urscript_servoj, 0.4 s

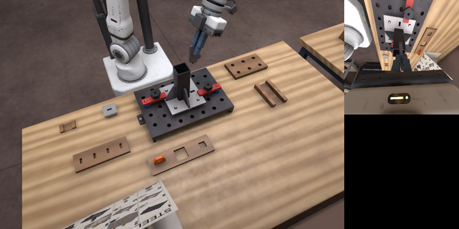R joints -41 3 96 -22 93 119, 409 191 1062, 11 -41 -90, 97 24 0, 7. Torso joints 318. Base. Camera 909 -76 1522, -53 17 -83, 38 92 -5
servoj([-0.7169, 0.0581, 1.6730, -0.3911, 1.6159, 2.0687])
rq_move(238)
set_torso([0.318])
set_base([0.000, 0.000, 0.0000])

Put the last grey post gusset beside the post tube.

servoj([-0.6929, 0.1480, 1.8677, -0.3481, 1.4055, 2.3234])
rq_move(254)
